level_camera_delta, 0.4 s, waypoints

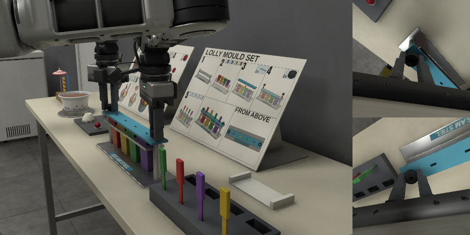R -46 255 768, 0 100 0, -32 0 95, 24. L -195 255 1017, -1 100 0, 89 1 -45, 24. Base. Camera 374, 0 27 96, 100 1 0

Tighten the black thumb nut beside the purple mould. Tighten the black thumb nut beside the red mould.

R499500501500603500476 L501500500500603500476 B500500500
